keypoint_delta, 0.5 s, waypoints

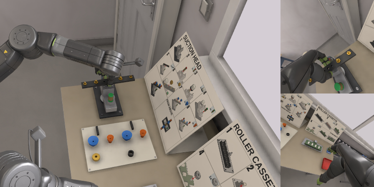R -58 662 238, 0 100 0, 100 0 7, 96, tips 15 -12 123, 21 106 124, 4 106 125, -13 107 122, -28 104 102. L -34 825 805, -1 100 1, 27 1 -96, 23, tips 15 -28 124, 24 -66 125, 6 -65 126, -10 -42 56, -22 -42 51. Base. Camera 954, 8 74 67, 99 -11 0

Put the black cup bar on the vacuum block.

R500500500 L503504501490499510499500482t502481494i499509498m500510497r500500500l500500500 B500500500
